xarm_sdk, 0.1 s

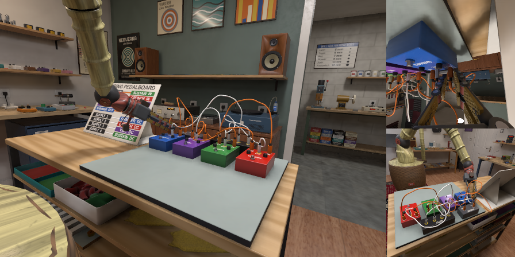R 747 346 87, 81 -35 -47, 39 92 0, 18. Camera 120 -207 253, 81 55 -20, 57 -82 4
arm.set_servo_cartesian([747.4, 346.3, 87.0, 180.0, 61.9, 156.8])
arm.set_gripper_position(118)

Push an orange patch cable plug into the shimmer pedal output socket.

arm.set_servo_cartesian([740.9, 348.6, 90.7, 180.1, 61.9, 156.9])
